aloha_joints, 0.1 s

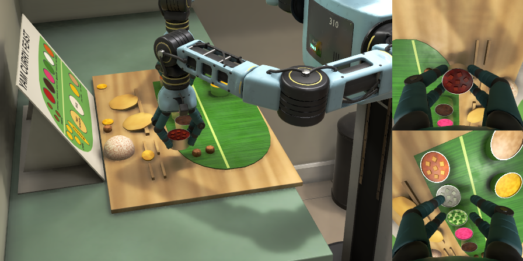R joints 91 69 -85 121 93 -94 -99, 406 -257 78, 1 0 -100, -88 47 0, 44, tips 19 -30 131, 19 30 131, -19 31 131, -19 -31 131. L joints 88 16 -83 78 86 -96 -127, 512 28 73, 1 1 -100, 99 -17 1, 33, tips 19 25 130, 19 -25 130, -19 -26 131, -19 26 131. Torso joints 660. Base. Camera 911 1238 843, -29 -81 -51, -93 36 -3
[1.544, 0.272, -1.449, 1.366, 1.504, -1.677, -2.224, 0.30, 0.019, 0.025, 0.130, 0.019, -0.025, 0.130, -0.019, -0.026, 0.131, -0.019, 0.026, 0.131, 1.589, 1.199, -1.485, 2.119, 1.624, -1.645, -1.733, 0.39, 0.019, -0.030, 0.131, 0.019, 0.030, 0.131, -0.019, 0.031, 0.131, -0.019, -0.031, 0.131, 0.660, 0.000, 0.000, 0.000]

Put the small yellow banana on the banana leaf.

[1.559, 0.194, -1.465, 1.433, 1.537, -1.674, -2.077, 0.17, 0.019, 0.018, 0.129, 0.019, -0.015, 0.127, -0.019, -0.013, 0.127, -0.019, 0.013, 0.128, 1.581, 1.322, -1.480, 2.167, 1.630, -1.650, -1.476, 0.39, 0.019, -0.030, 0.131, 0.019, 0.030, 0.131, -0.019, 0.031, 0.131, -0.019, -0.030, 0.131, 0.660, 0.000, 0.000, 0.000]
